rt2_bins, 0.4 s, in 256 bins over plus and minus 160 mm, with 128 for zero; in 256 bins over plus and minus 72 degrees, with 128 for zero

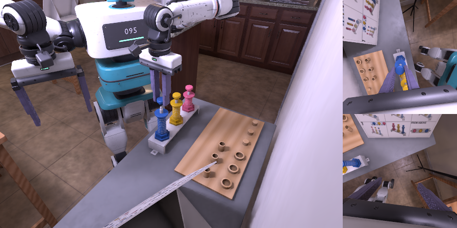R 393 -299 247, 0 0 -100, 0 -100 0, 128. L 419 -4 218, 1 0 -100, -91 -42 0, 30. Base. Camera 960 -245 626, -69 36 -62, 46 89 0

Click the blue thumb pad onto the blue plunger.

0 128 128 128 128 128 128 0 126 128 127 128 128 128 254 128 128 128
